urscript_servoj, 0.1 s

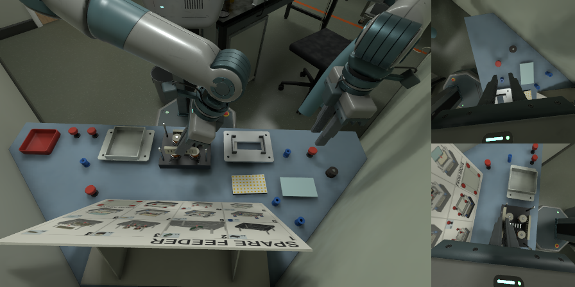R joints 101 -6 -111 71 -78 96 -16, 616 37 101, 0 -41 -91, -100 0 0, 7. L joints 95 61 -92 104 -87 92 -47, 581 399 127, 0 0 -100, 100 1 0, 32. Torso joints 638. Base. Camera 921 121 578, -56 1 -83, -1 100 2
servoj([1.7711, -0.1112, -1.9359, 1.2443, -1.3671, 1.6835, -0.2867]) # right
rq_move(241) # right
servoj([1.6608, 1.0665, -1.5975, 1.8070, -1.5221, 1.6059, -0.8231]) # left
rq_move(192) # left
set_torso([0.638])
set_base([0.000, 0.000, 0.0000])

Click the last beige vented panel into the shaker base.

servoj([1.7227, -0.1266, -1.9597, 1.2341, -1.4028, 1.6438, -0.2720]) # right
rq_move(255) # right
servoj([1.6611, 1.0668, -1.5972, 1.8081, -1.5217, 1.6060, -0.8224]) # left
set_base([0.000, 0.000, 0.0003])
